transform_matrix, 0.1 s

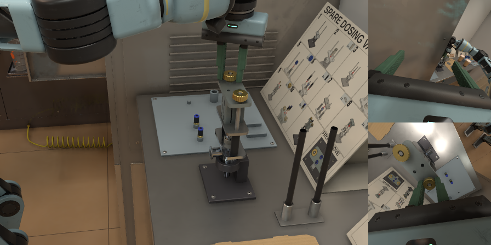R 571 -382 239, 0 0 -100, -80 60 0, 25. L 332 211 547, 70 -70 -14, -70 -71 7, 110. Base. Camera 210 -1063 646, 30 77 -56, 93 -35 2
right matrix: -0.598 -0.801 -0.002 0.571 -0.801 0.598 0.004 -0.382 -0.002 0.004 -1.000 0.239; gripper: 0.025
left matrix: 0.145 -0.697 0.703 0.332 -0.050 -0.714 -0.698 0.211 0.988 0.066 -0.138 0.547; gripper: 0.110
base: 0.000 0.000 0.000

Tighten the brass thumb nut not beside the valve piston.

right matrix: -0.602 -0.798 -0.003 0.571 -0.798 0.602 0.004 -0.382 -0.002 0.005 -1.000 0.239; gripper: 0.000
